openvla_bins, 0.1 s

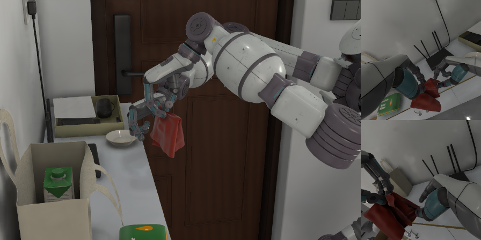R -96 44 1494, 16 76 -63, -98 6 -18, 9, tips 21 37 153, 24 79 155, 9 54 93. L -53 -27 1415, -1 93 37, 98 -7 20, 0, tips 23 -48 151, 32 -65 154, 5 -57 152. Camera 1679, 1 -93 -37

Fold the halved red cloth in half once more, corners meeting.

128 127 127 128 128 128 19 128 128 128 128 128 128 128 128 128 128 128 128 128 128 128 0 128 128 128 128 128 128 128 128 128
